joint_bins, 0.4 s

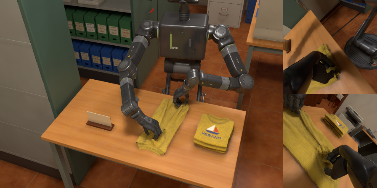R joints 75 13 -65 35 100 -79 -80, 604 -93 35, 0 0 -100, -8 100 0, 26, tips 15 27 124, 21 67 125, 4 67 125, -13 67 122, -28 69 109. L joints 53 30 -65 119 68 -87 -22, 317 47 29, 4 26 -96, 17 95 26, 14, tips 16 -36 122, 21 -65 124, 4 -66 124, -12 -64 121, -28 -66 109. Torso joints 273. Base. Camera 1717 157 1260, -75 -20 -64, -22 98 -5

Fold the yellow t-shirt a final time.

128 129 128 130 128 128 129 67 128 128 128 128 128 128 128 128 128 128 128 128 128 128 128 128 128 128 129 128 128 129 14 127 131 130 128 128 129 128 129 128 128 130 128 128 130 128 128 128 128 128
